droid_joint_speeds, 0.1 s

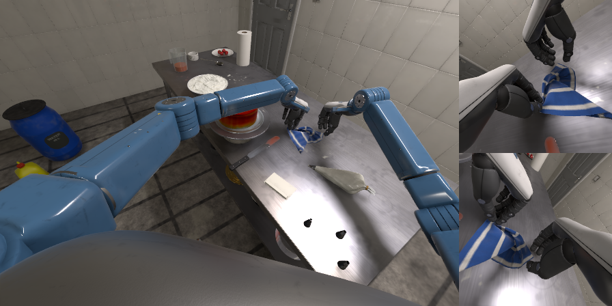R joints 51 31 -37 76 44 -69 6, 927 -285 47, 0 -2 -100, 96 29 0, 28, tips 22 41 177, 30 91 178, 5 91 178, -18 92 173, -39 95 155. L joints 74 7 -80 58 61 -52 19, 925 -127 40, 0 0 -100, -82 57 0, 0, tips 21 -57 177, 30 -74 179, 6 -70 178, -18 -70 172, -39 -73 155. Torso joints 381. Camera 137 16 652, 65 16 -75, 23 -97 0

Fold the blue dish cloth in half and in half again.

[-0.02, 0.01, -0.12, 0.09, -0.22, 0.00, 0.49, 0.79, 0.000, 0.000, 0.000, 0.000, 0.000, 0.000, 0.000, 0.000, 0.000, 0.000, 0.000, 0.000, 0.000, 0.000, 0.000, 0.00, 0.00, 0.01, -0.01, 0.06, 0.00, -0.10, 1.00, 0.000, 0.000, 0.000, 0.000, 0.000, 0.000, 0.000, 0.000, 0.000, 0.000, 0.000, 0.000, 0.000, 0.000, 0.000, 0.001]
